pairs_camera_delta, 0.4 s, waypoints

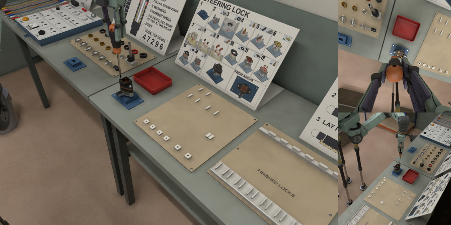R -173 -257 909, 0 73 68, 87 34 -36, 31. Base. Camera 682, 0 -73 -68

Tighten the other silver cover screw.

rotation rx=+0.1 ry=-34.6 rz=-32.1 grip=-9 | base forward=+0 left=+0 turn_left=+0.0
